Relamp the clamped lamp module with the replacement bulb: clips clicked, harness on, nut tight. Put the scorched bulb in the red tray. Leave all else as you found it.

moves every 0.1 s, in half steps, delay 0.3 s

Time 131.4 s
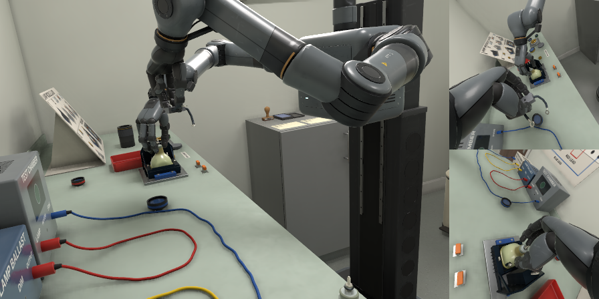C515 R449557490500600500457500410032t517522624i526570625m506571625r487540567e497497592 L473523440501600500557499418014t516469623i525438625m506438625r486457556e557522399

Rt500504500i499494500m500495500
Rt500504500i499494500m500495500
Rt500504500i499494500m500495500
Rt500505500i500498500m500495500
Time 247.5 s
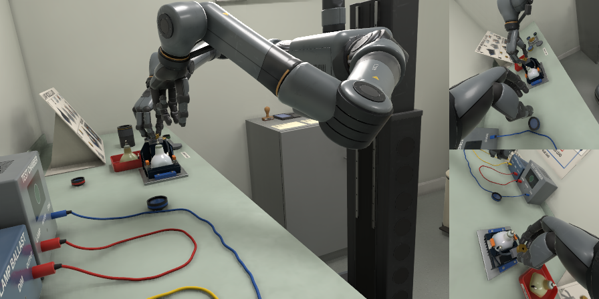C515 R445550502501600501442501418016t516531623i525564624m506563623r487542558e501491600 L472531444501600500557500418030t516477624i526430625m506429625r487459566e552528388

R498500500502612500500
R496500499502618500500e451494412
R496500499502620500500
R498500501502620500500
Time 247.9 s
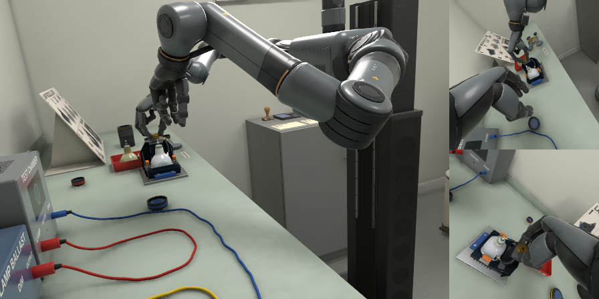C515 R445550502501600499401501484016t516531623i525564624m506563623r487542556e495490591 L472531444501600500557500418030t516477624i526430625m506429625r487459566e552528388

R498500501502616499500t504519494i499491497m500492497r500501500e472488399
R498500501502578499500t502508498i500496499m500497499e489472425
R500498502502532499500t500499500i500501500m500501500r500499500
Rt500499500r500499500e501490488
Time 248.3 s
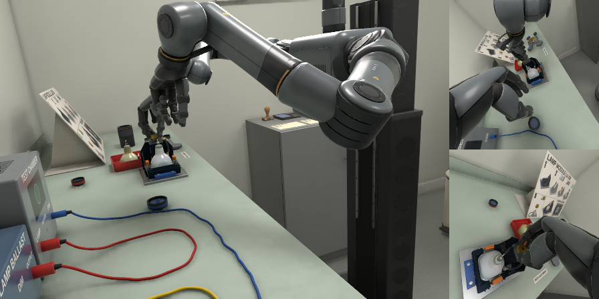C515 R445550501500600498425501567016t515531623i525564624m506563623r486542556e487489570 L472532444501600500557500418030t516477624i526430625m506429625r487459566e552528388

Rt500498500i500502500m500502500
R500500502t500499500i500502500m500502500
Rt500496500i500505500m500505500r500500501
Rt501495500r500499505
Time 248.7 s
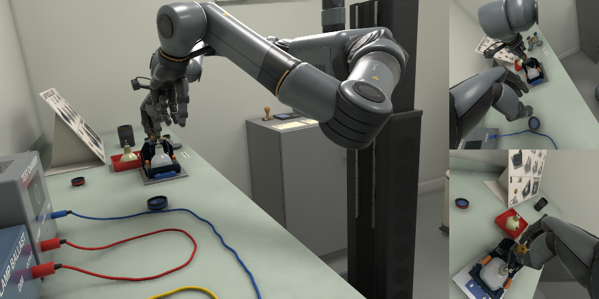C515 R445550501500600499444501583020t515528623i525565624m506564623r487542556e487486566 L472532444501600500557500418030t516477624i526430625m506429625r487459566e552528388

Rt502495500m500504501r500498506
Rt502498500i500502500r500498506
R500500500500498500500m500502501r500500506
R500500500500460500500r500500504e510484527
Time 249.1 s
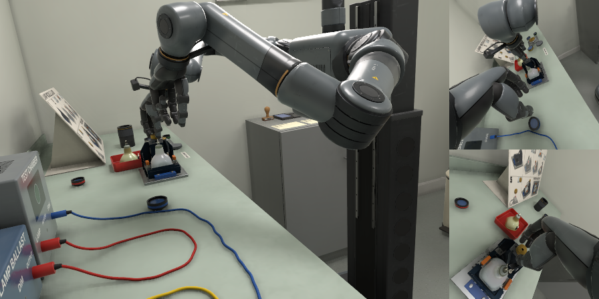C515 R445550501500600499444501583029t515524623i526570624m506569623r487541559e487486566 L472532444501600500557500418030t516477624i526430625m506429625r487459566e552528388

R500500500500414500500
R502498500500388500500r500500501
R503500503500382500500r500500501
R501500502498382500500
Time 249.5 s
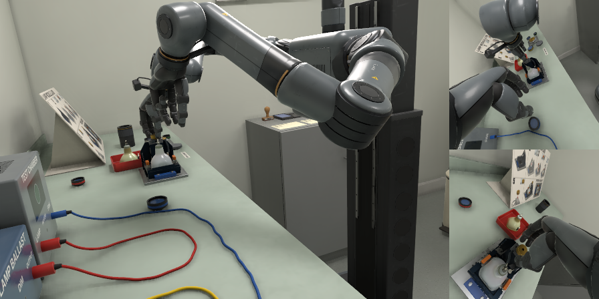C515 R444550501500600499428501569032t517523623i526571624m506571625r487540566e489484573 L472532443501600500557500418030t516477624i526430625m506429625r487459566e553528388

R500502500498382500500
R500500500498390501500e542504565
R502498500498400501500
R500496500498408500500
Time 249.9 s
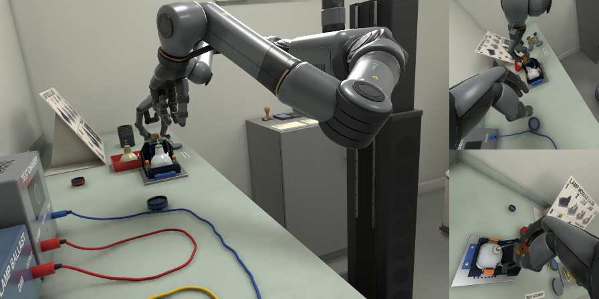C515 R445550502501600500401502489032t517523623i526571624m506571625r487540567e497486593 L472531444501600500557500418030t516477624i526430625m506429625r487459566e553528388

R498498500498416500500
R498498500498422500500
R498500500500422500500
R499500498500418500500e473546483
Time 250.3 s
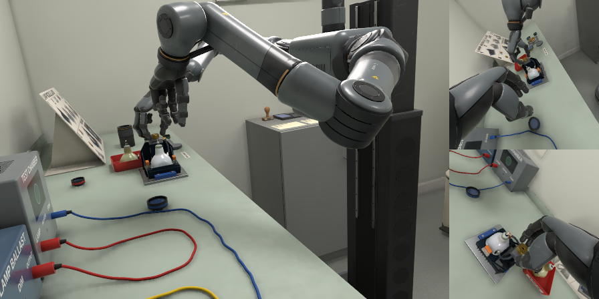C515 R445550502501600501428502430032t517523623i526571624m506571625r487540567e502486598 L472531444501600500557500418030t516477624i526430625m506429625r487459566e553528388

R500498498498412500500e462578477
R500500500499404498500t500504500i500496500m500494500
R500502502500392498500t500510500i499490500m500489500
R500500498502384499500t500511501i499490501
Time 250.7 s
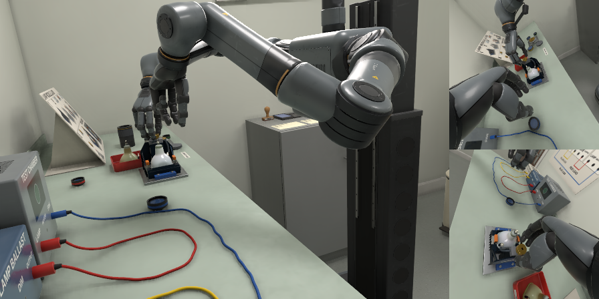C515 R445550502500600501489501401032t517523623i526571624m506571625r487540567e497495595 L472532444501600500557500418030t516477624i526430625m506429625r487459566e553528388

R500500498502382499500i500496501m500495500
R502500500500410498500t500502499i500498499m500498499
R502500500502456499500t501512495i500494497m500494497r500500498
R502500500502514500500t502522491i499489496m500491495r500500497e502490509
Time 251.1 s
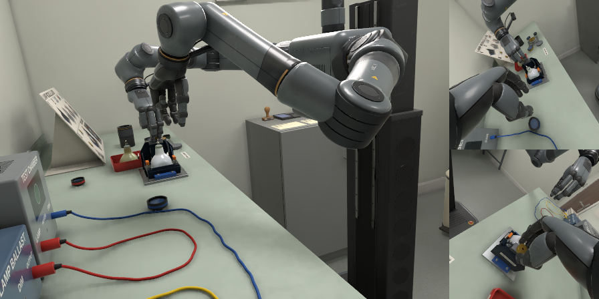C515 R444550502499600500565500424018t517529624i525565625m506562625r487540567e486504577 L472532444501600500557500418030t516477624i526430625m506429625r487459566e552528388

R502500500502572500500t502525490i499488496m500490495
R501498502502606500500t503525491i499487496m500490496r500500497
R501498502502616500500r500500497e549472600
R502498500500612500500m500489496
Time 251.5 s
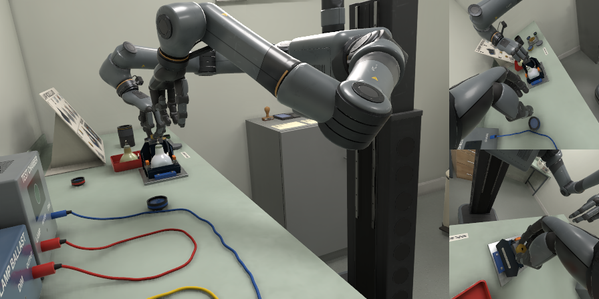C515 R444550501500600500576500434016t517530623i525564624m506560624r487540565e487503578 L472532444501600500557500418030t516477624i526430625m506429625r487459566e552529388

R502498500498600501500r500500497e547458564
R502500500500590502500
R502500500500586500500
R502498500500584500500r500501498
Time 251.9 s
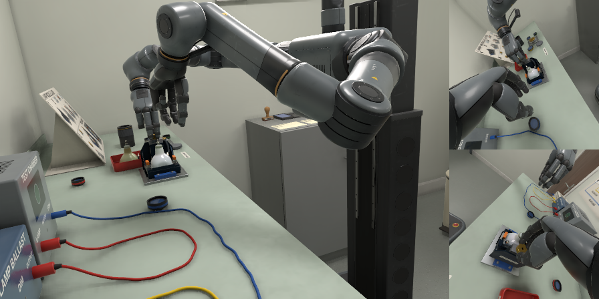C515 R444550502501600501502501400015t516530623i525563624m506560624r487540561e497496595 L472531444501600500557500418030t516477624i526430625m506429625r487459566e552528388

R502500500500586502500e512486509
R502500500500588502500
R500500498500590502500r500501498e486498482
R500500498502596500500
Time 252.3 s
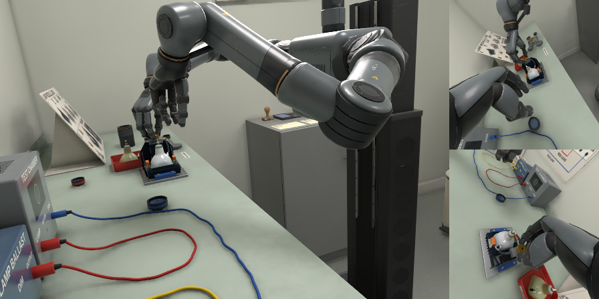C515 R445550502502600501442501419015t516530623i525563624m506560624r487541559e501492600 L472532444501600500557500418030t516477624i526430625m506429625r487459566e552528388

R500500498502606500500e460498443
R499500498501616502500
R498500500501620502500e452500409
R498500500502620500500
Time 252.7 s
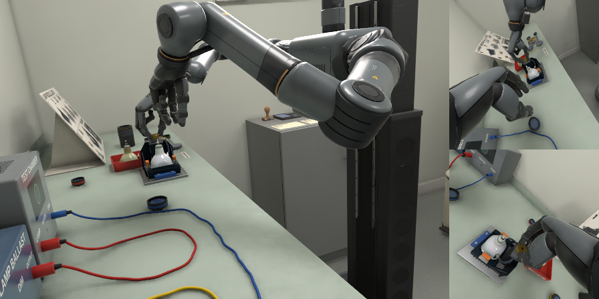C515 R445550502502600500406501466015t516530623i525564625m506561624r487542557e498491596 L472531444501600500557500418030t516477624i526430625m506429625r487459566e552528388

R498500500502620500500e465492393
R498500500502596500500t503514496i499493498m500494498e484468410
R500498500504550501500t501501500i500499500m500499500e498466448
Rt502499500i500501500m500500499
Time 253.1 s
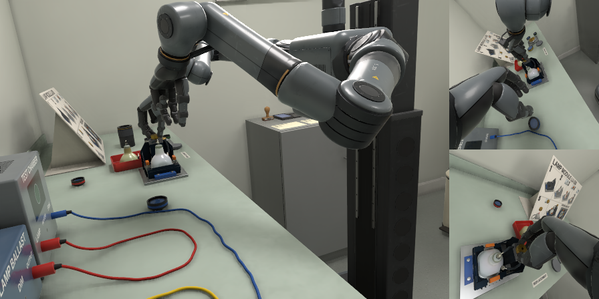C515 R445550501501600498420502560015t515530623i525563624m506560624r487542557e487491573 L472531444501600500557500418030t516477624i526430625m506429625r487459566e552528388

Rt502499500i500502500m500501499
Rt502499500i500502500m500501500
Rt501498500i500503500m500502500
Rt501494500i501506500m500508500r500499503
